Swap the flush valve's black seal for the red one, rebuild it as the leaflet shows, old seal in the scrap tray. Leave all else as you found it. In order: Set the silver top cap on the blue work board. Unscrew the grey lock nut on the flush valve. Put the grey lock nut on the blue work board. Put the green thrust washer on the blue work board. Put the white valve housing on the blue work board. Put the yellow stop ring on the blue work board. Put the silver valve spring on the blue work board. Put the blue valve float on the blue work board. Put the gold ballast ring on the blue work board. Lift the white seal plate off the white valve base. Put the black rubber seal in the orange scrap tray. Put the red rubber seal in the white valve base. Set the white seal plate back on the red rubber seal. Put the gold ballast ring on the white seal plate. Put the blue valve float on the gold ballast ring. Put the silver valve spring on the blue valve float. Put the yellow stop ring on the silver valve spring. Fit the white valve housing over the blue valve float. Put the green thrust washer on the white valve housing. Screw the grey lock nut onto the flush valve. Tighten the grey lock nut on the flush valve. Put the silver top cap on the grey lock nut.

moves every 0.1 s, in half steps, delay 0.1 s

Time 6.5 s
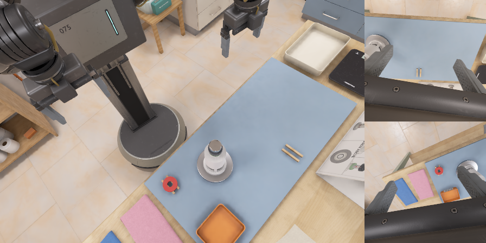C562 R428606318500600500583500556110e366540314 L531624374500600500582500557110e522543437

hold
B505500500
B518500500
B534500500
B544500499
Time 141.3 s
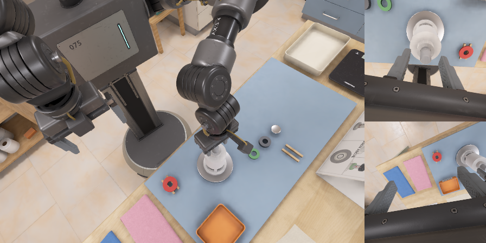C562 R441606299500600500583500556110e379539295 L507659307500600500418500443053e525572364

L498532498
L498530498
L498528500
L498526500
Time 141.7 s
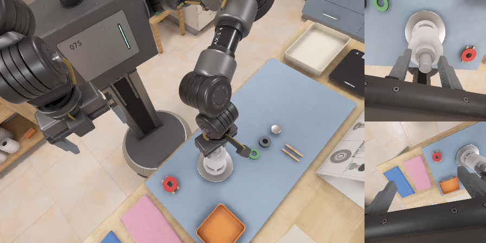C562 R441606299500600500583500556110e379539295 L506665307500600500418500443048e526576362

L500516500
hold
hold
L498500502500500500493
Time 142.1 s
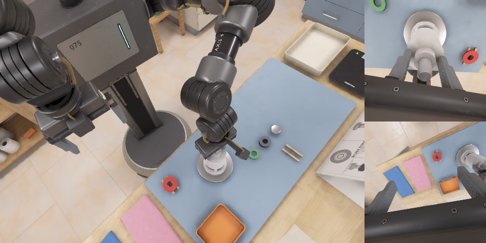C562 R441606299500600500583500556110e379539295 L506668307500600500418500443048e526577362

hold
L500500500500500500493
L502500500500500500493
L500500500500500500493
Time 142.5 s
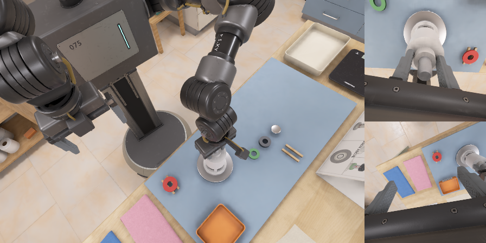C562 R441606299500600500583500556110e379539295 L506668307500600500418500443037e526577362

L500500500500500500493
hold
hold
L500500500500500500493
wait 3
L500498500
L500494502
L500490502
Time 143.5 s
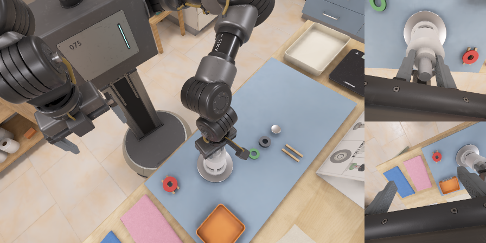C562 R441606299500600500583500556110e379539295 L506668307500600500418500443035e526577362

L500488500
L500488500
L500488500
L500486500
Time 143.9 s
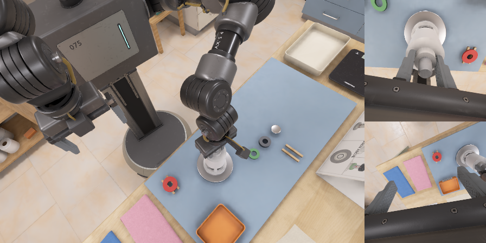C562 R441606299500600500583500556110e379539295 L506666307500600500418500443035e526576362

L500486500
L500486500
L500488500
L500490500
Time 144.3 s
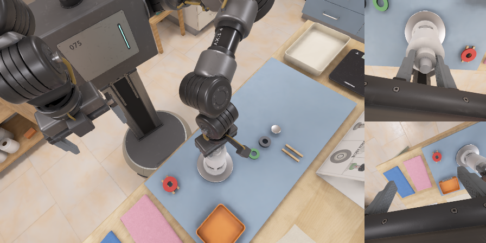C562 R441606299500600500583500556110e379539295 L507663307500600500418500443035e525574363

L500490500
L500492500
hold
hold
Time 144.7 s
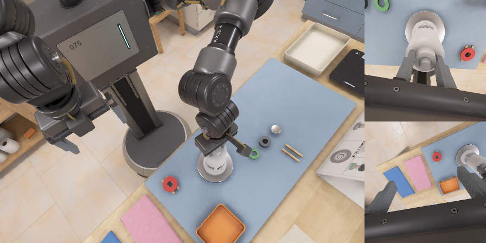C562 R441606299500600500583500556110e379539295 L507662307500600500418500443035e525574363

hold
L500484502
L500468504
L500454502
L498450502e488464512
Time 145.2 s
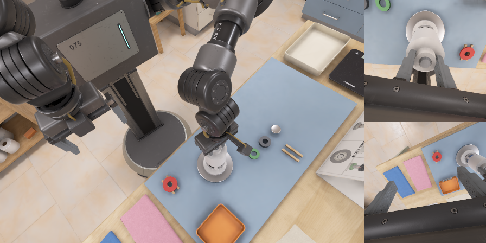C562 R441606299500600500583500556110e379539295 L507658307500600500418500443035e525571364

L498448500
L498448500
L500450500
L500450500e482462512
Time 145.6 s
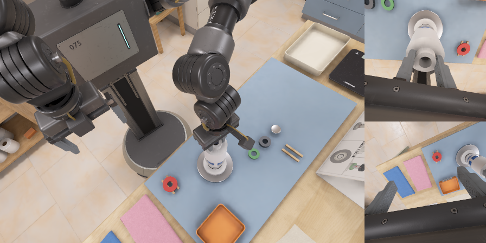C562 R441606299500600500583500556110e379539295 L506648307500600500418500443035e522564366

L500450500e476456514
L498450500e474458514
L498450500
L500448500
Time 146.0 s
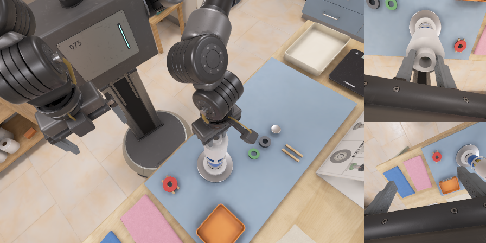C562 R441606299500600500583500556110e379539295 L506639307500600500418500443035e517557368

L500448500
L500450500
L500450500
L500448500e472468512
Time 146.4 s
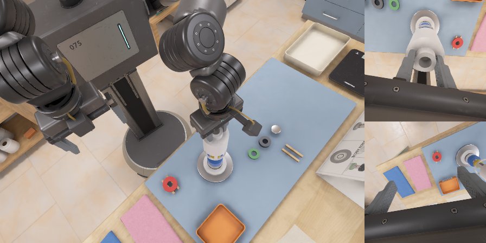C562 R441606299500600500583500556110e379539295 L506629307500600500418500443035e513552370

L502446504e468462516
L510448510e474464520
L534468524e504478528
L560490539e534488538
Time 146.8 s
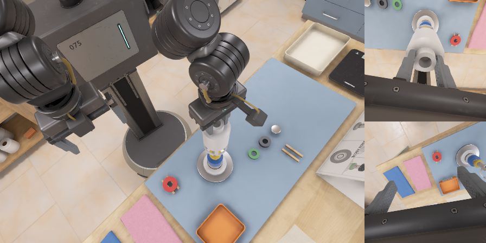C562 R441606299500600500583500556110e379539295 L508619308500600500418500443035e510545373

L578506549e552498547
L585512553e556500551
L585514555
L583512555
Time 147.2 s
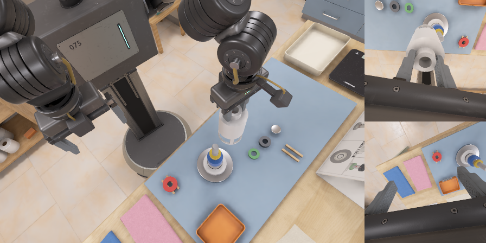C562 R442606299500600500583500556110e379539295 L522620317499600500418500443035e520545383

L581510553
L582510551
L586514551
L588518551
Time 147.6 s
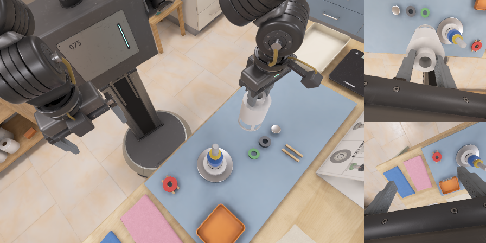C562 R441606299500600500583500556110e379539295 L538623327499600500418500443035e528547391

L588522551
L586524551
L582528551
L580532549
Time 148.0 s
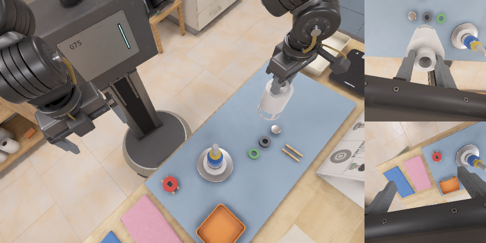C562 R441606299500600500583500556110e379539295 L555627337499600500418499443035e535550398

L578538547e540534528
L578542547e542542526
L576546547
L574548545
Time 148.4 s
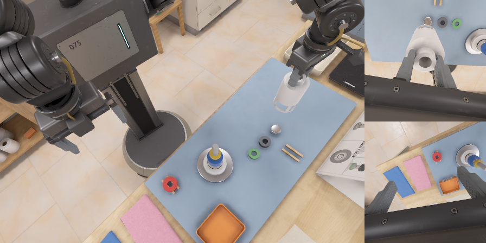C562 R441606299500600500583500556110e379539295 L570635347499600500418499443035e543558403

L572550545
L572552545e538550520
L570556543e538558518
L568560541e532556512
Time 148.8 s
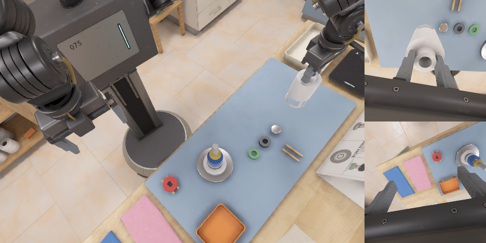C562 R441606299500600500583500556110e379539295 L584645356500600500418500443035e550567407

L558564535e526556508
L544564526e524554506
L526564516e522552508
L514566510e522550508
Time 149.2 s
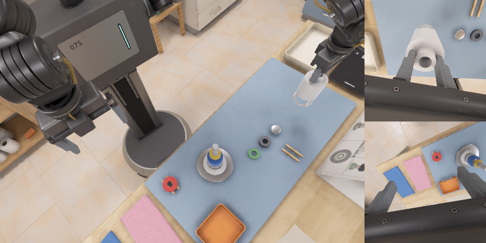C562 R442606299500600500583500556110e379539295 L595657362499600500418500443035e555577408

L504566504e518548510
L500564502
L498554500
L498542500e510534504
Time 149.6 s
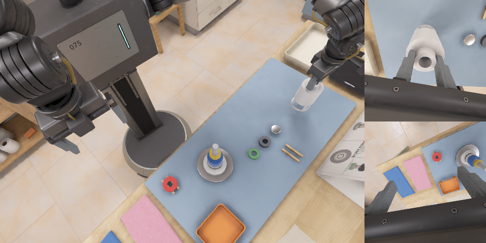C562 R441606299500600500583500556110e379539295 L596670363500600500418500443035e558586409

L498522500
hold
hold
hold
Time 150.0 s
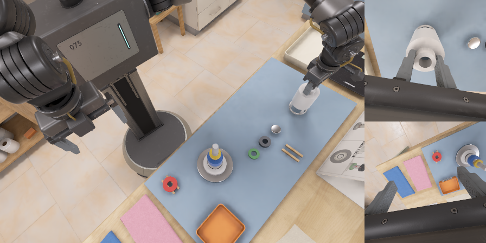C562 R441606299500600500583500556110e379539295 L596674363500600500418500443035e558589409

L500498500
hold
L500502500
hold
L500504500
hold
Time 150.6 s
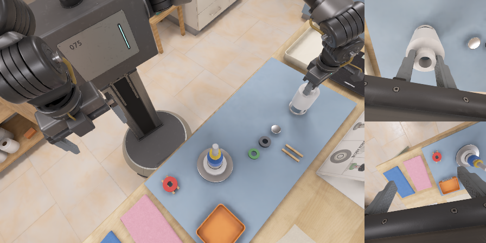C562 R441606299500600500583500556110e379539295 L596675363500600500418500443035e558589409

L498504500
L498504500
L498506500
L500506500
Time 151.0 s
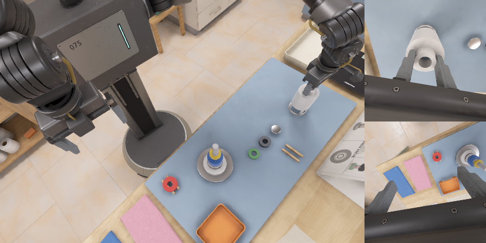C562 R441606299500600500583500556110e379539295 L596676363500600500418500443035e559589409

L500500500
hold
hold
hold
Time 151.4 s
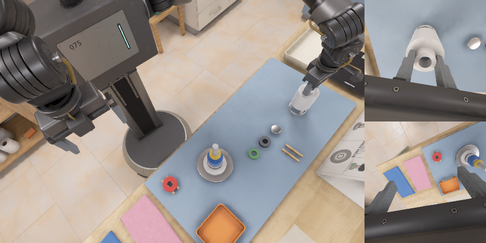C562 R441606299500600500583500556110e379539295 L596676363500600500418500443035e559589409

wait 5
L500500500500500500519
hold
hold
hold
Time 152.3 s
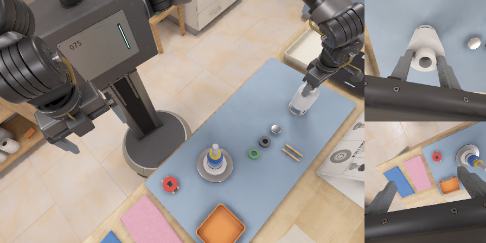C562 R441606299500600500583500556110e379539295 L596676363500600500418500443054e559589409

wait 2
L500488500
L500476502
L500462502500500500504
L500454502
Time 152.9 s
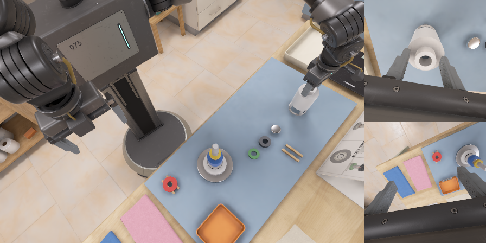C562 R441606299500600500583500556110e379539295 L596673363500600500418500443054e558587409

L498450500
L498450500
L498460500
L498468500
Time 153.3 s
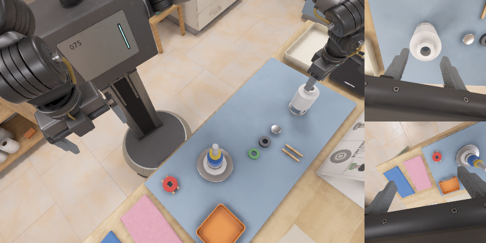C562 R441606299500600500583500556110e379539295 L596663363500600500418500443058e557582409

hold
L500494500500500500503
hold
hold
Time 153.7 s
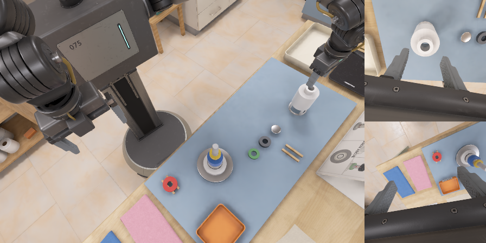C562 R441606299500600500583500556110e379539295 L595660363500600500418500443061e556581409

L500500500500500500495
hold
hold
B496500500
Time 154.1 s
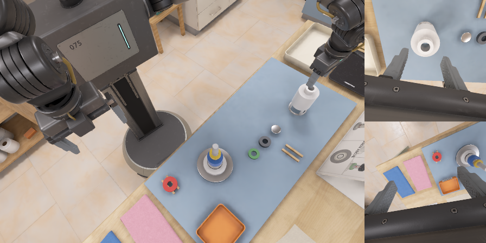C562 R441606299500600500583500556110e379539295 L596660363500600500418500443056e556581409

B483500500
B467500500
B456500501
B454500501
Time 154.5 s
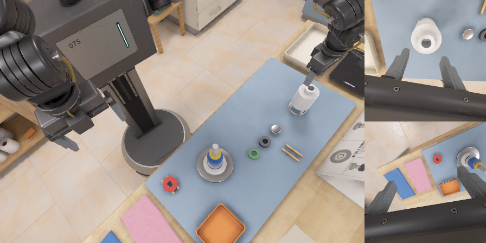C562 R438607304499600501583500556110e372539304 L592662369499600501418500443056e550581418

B459500501
B473500501
hold
hold
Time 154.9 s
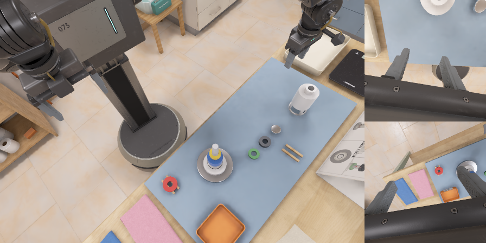C562 R427605321501600499583500556110e366539314 L581659385500600499418500443056e543581429

hold
L500500500
hold
hold
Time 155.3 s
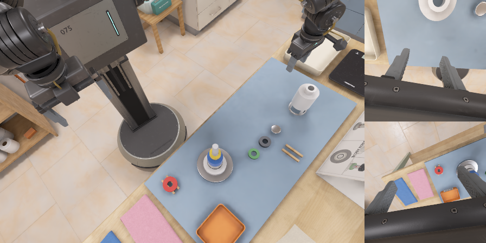C562 R429606317500600501583500556110e366539314 L583661382499600500418500443056e543581429

hold
hold
L492504486496502498500
L472500480492502496500
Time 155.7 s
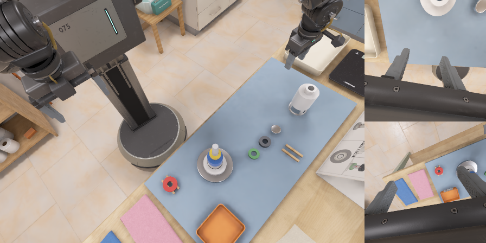C562 R429606318500600500583500556110e366539314 L583661383500600500418500443056e543581430

L448496469486504492500
L430494457480506488500
L421494445476506486500
L415496437474506486505
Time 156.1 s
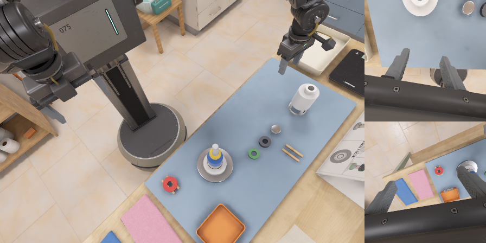C562 R428606318500600500583500556110e366539314 L572660376506599490416500446056e545581439

L415496435474508488500
L413498437474508488500e502502510
L413498439474508486500e500500498
L413498439474508486497e498500488
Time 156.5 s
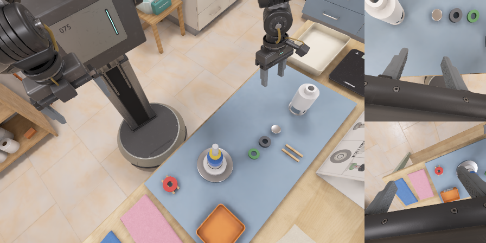C562 R429606318500600500583500556110e366539314 L556660363515595473413499450061e545582441

L415500439474508486500e498504478
L415502439474508486500e496504466
L415506437474506488500e494506452
L415510437474504488500e493508440
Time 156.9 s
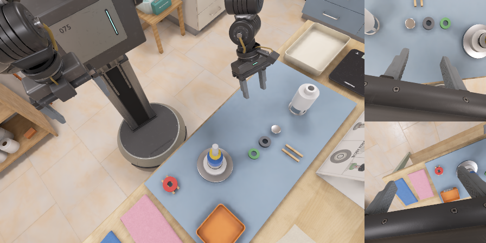C562 R428606318500600500583500556110e366540314 L539660351523587456411500454058e545582435

L417514437474504488500e489510428
L419514439474504488500e483512420
L423516437474504490504e477516412
L423520435474502490500e469520402
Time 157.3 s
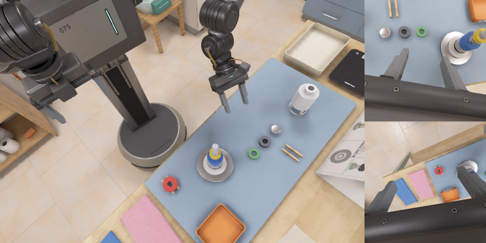C562 R428606318500600500583500556110e366539314 L524662339528576442410500456058e542585419

L425522433474502488500
L425524437474502488500
L433522437474502488500
L443522437476502490500
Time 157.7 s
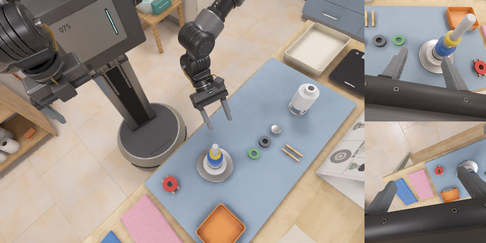C562 R428606318500600500583500556110e366539314 L509667326533563429409500458062e533590399

L469518438484502492500e469536448
L491514442e486526476
L508510452498500500503e498516494
L510508464
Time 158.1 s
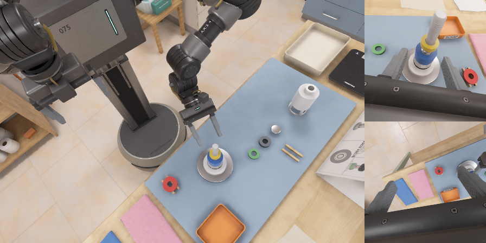C562 R428606318500600500583500556110e366539314 L504670314535555424409500458062e529596391

L508506480
L504498490500502500495
hold
hold
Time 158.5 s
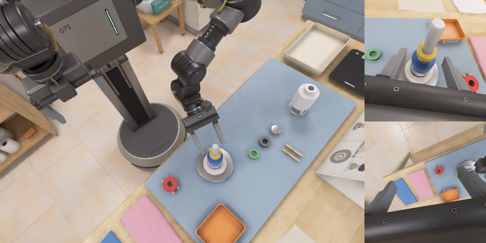C562 R428606318500600500583500556110e366539314 L505671311534555424409500459062e529597392

L500500502
hold
hold
hold
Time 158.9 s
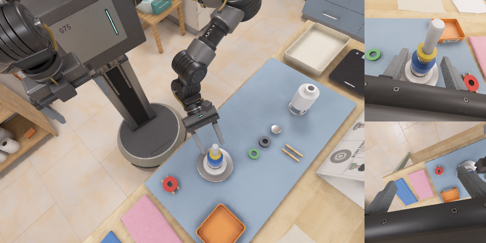C562 R428606318500600500583500556110e366539314 L505671311534555424409500459060e530597392

hold
hold
L498500502
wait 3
L504500488500500500497
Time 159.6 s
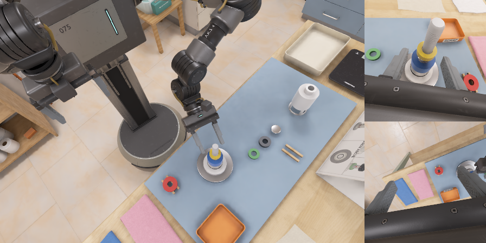C562 R428606318500600500583500556110e366539314 L505671311534555424409500459060e530597392

L506500476500500498496
L510500470
L508500474
L506500484
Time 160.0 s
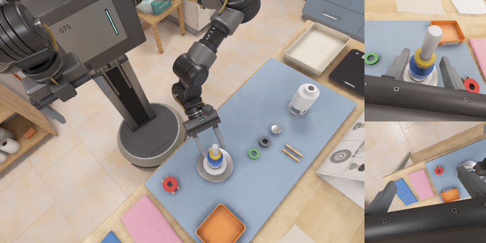C562 R428606318500600500583500556110e366539314 L507671306535555424409501459056e529598391

hold
hold
L500500500498500500496
L500500500
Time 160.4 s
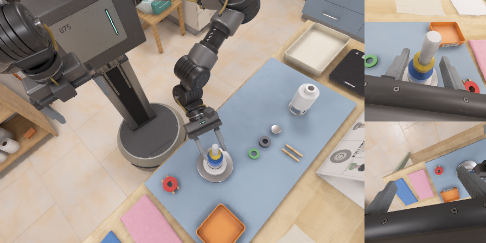C562 R428606318500600500583500556110e366539314 L507671305535554424409500459056e529598391

hold
L500500500500500500496
hold
L500498500500500500496
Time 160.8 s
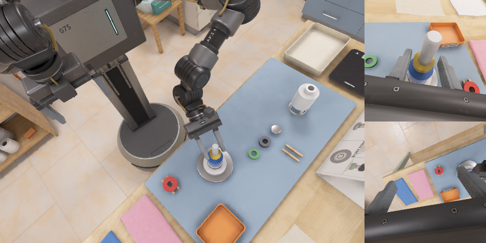C562 R428606318500600500583500556110e366539314 L507671305535554423409500459048e529598391

hold
L500500500500500500496
hold
L500500502500500500496
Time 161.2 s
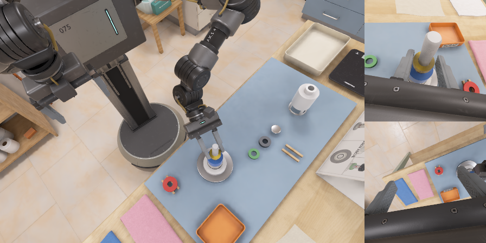C562 R428606318500600500583500556110e366539314 L507671305535554423409500459040e529598391

hold
L500498500500500500496
hold
L500500500500500500496
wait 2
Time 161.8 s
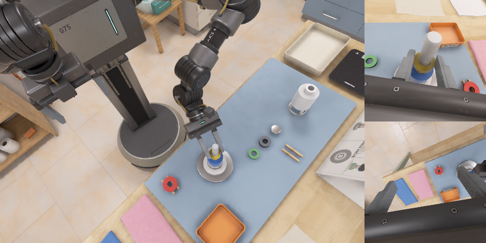C562 R428606318500600500583500556110e366539314 L507671305535554423409500459037e529598391

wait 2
L498488500
L498478500
L498470500
L498468500
